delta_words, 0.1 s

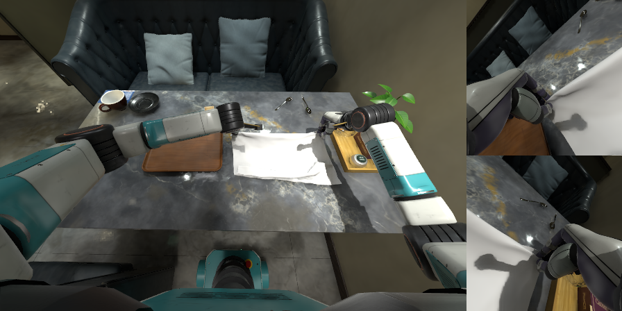R 368 501 423, 0 100 1, 2 -1 100, 0, tips 16 40 121, 24 52 120, 5 51 123, -8 28 64, -17 31 56. L 7 501 420, 0 100 1, -1 1 -100, 0, tips 17 -41 121, 23 -57 121, 7 -54 122, -8 -28 64, -17 -31 57. Camera 562, 0 85 53, 100 0 0

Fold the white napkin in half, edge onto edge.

R up 39 near 2 tipaway 1t500511496i498494498m500494497r500500499l500500501 L up 38 near 1 tipaway 2 open 1t499490496i499505499m499505498r500500499l500500501
